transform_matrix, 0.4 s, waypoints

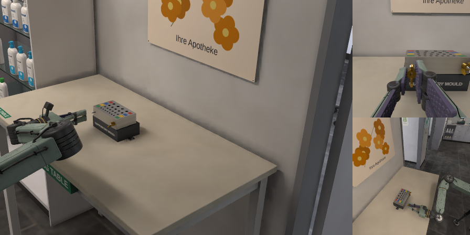R 835 304 78, 100 -2 0, -2 -100 0, 13. Base. Camera 35 -1070 837, 62 65 -44, 74 -68 4
matrix: 0.004 -0.017 1.000 0.835 0.002 -1.000 -0.017 0.304 1.000 0.002 -0.004 0.078; gripper: 0.013
base: 0.000 0.000 0.000

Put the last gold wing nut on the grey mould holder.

matrix: -0.001 -0.010 1.000 0.855 0.005 -1.000 -0.010 0.304 1.000 0.005 0.001 0.073; gripper: 0.000
